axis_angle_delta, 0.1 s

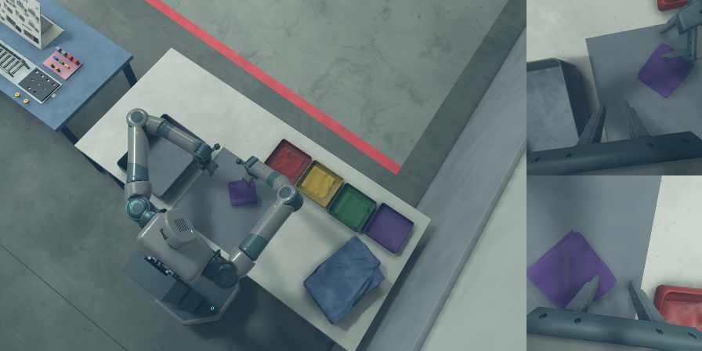R 607 1 817, 5 0 -100, 100 -2 5, 68. L 463 200 947, 0 0 -100, -3 -100 0, 40. Base. Camera -34 -400 2976, 30 16 -94, 58 -81 5

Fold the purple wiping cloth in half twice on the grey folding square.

right position: 0.9 0.0 -0.1; rotation: -0.66 0.75 0.02 0.1; gripper: 7.6
left position: 0.0 0.0 0.0
base: 0.0 0.0 0.0
